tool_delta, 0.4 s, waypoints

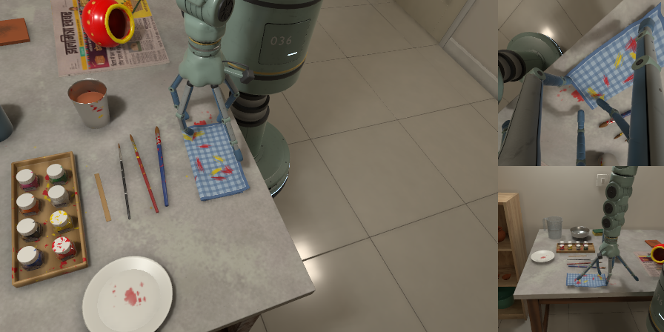R -30 586 548, 1 100 0, -95 1 -31, 67, tips 0 -39 192, 137 -45 167, 23 32 191, -23 32 192, -138 -45 166. Camera 1368, 11 80 59, 99 -13 0

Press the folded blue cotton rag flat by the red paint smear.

R500489510499500500501t500500500i503499497m500499500r499500500l501500500
